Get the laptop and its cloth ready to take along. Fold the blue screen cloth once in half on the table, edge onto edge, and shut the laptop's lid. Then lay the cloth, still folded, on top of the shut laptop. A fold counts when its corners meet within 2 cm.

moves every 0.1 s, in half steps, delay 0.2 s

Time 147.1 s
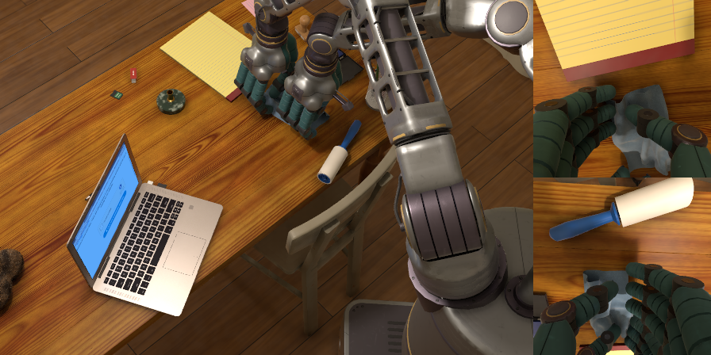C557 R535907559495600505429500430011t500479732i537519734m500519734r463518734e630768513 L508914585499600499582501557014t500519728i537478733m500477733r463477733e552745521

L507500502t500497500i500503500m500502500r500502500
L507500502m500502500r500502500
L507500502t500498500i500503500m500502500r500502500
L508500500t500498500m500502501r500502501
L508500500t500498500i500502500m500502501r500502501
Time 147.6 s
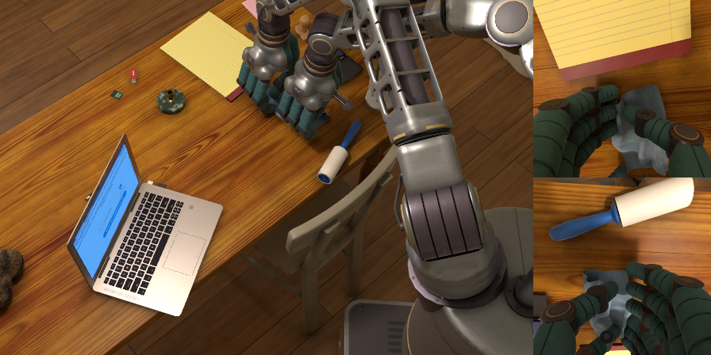C557 R535907559495600505429500430011t500479732i537519734m500519734r463518734e630768513 L510914586499600499582501557006t500515728i537482733m500481732r463481732e553746521

L508500500t500498500i500502500m500502500r500502500
Lt500498500i500502500m500503500r500502500
Lt500498500i500502500r500502500
L503498500t500498500i500502500m500502500r500502500
Lt500497500i500502500m500502500r500502500
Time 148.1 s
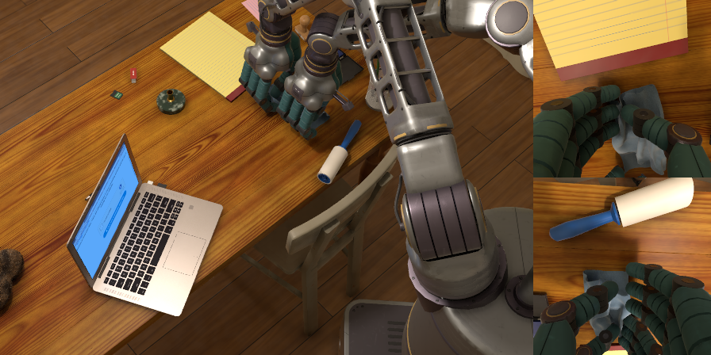C557 R535907559495600505429500430011t500479732i537519734m500519734r463518734e630768513 L511914586499600499582501557000t500513728i537485733m500484732r463484732e554746521

Lt500497499i500502500m500503500r500502500
L503496497t500497499i500502500
Lt500496499m500504500r500502500
L503496497i500502500
L501494499m500505499
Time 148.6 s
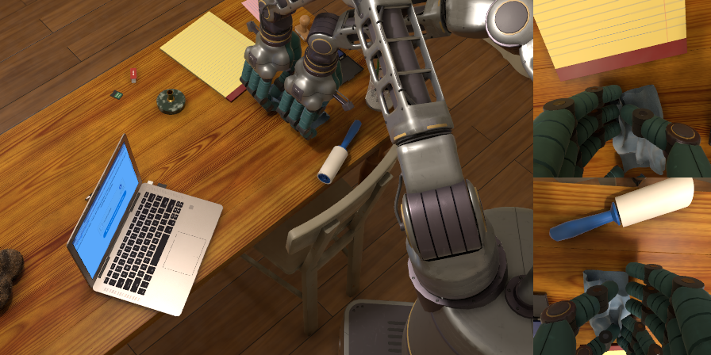C557 R535907559495600505429500430011t500479732i537519734m500519734r463518734e630768513 L511914586499600500582501557000t500512728i537487733m500484733r463487732e554745521

L501494499r500501500
L500492497t500495498i500501499r500502500
L500490497m500506498
L501488499i500501500
L503486497
L503484497
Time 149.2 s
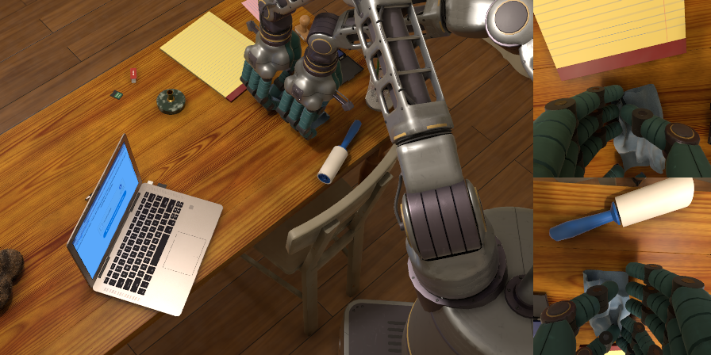C557 R535907559495600505429500430011t500479732i537519734m500519734r463518734e630767513 L511913586499600500582501557000t500512729i537490732m500484734r463489732e554745521

L501484499i500501500
hold
hold
hold
hold
